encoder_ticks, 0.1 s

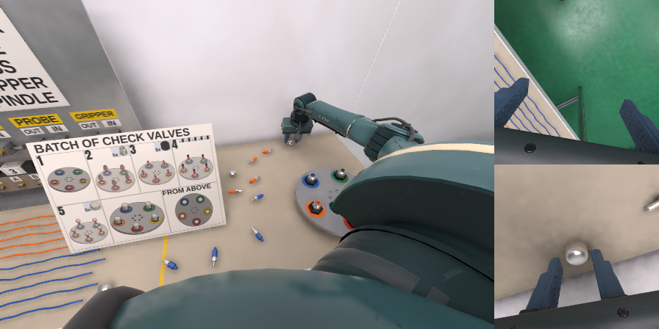R joints 48 60 -47 60 -117 68 -152, 531 -575 33, 26 -16 -95, 53 85 0, 36. L joints 102 107 -77 131 -76 110 -129, 237 424 265, 0 0 -100, -42 91 0, 110. Torso joints 450. Base. Head -34 45. Camera 97 -46 531, 59 -40 -70, -56 -83 0
2589,2727,1509,2728,712,2819,314,36,3210,3268,1167,3543,1182,3303,584,110,450,0,0,2048,1658,2556

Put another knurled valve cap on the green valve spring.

2590,2718,1507,2713,710,2813,308,36,3210,3268,1167,3543,1182,3303,584,110,450,0,0,2048,1658,2556
